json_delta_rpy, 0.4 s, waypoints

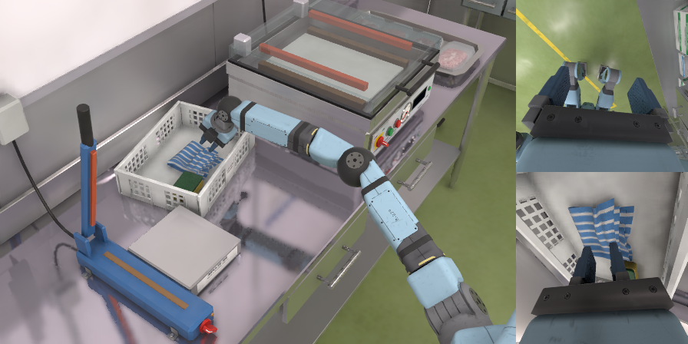R 539 -990 945, 35 -30 -89, -67 58 -46, 25. L 575 -14 960, 0 0 -100, 0 -100 0, 94. Camera 609 420 2071, -11 -74 -66, -99 15 1

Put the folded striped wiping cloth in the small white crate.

{"right": {"position": {"x": -1.8, "y": 0.9, "z": 6.3}, "rotation": {"roll": -0.5, "pitch": -0.1, "yaw": 0.1}, "grip": 0.31}, "left": {"position": {"x": -0.1, "y": 0.0, "z": 0.2}}}
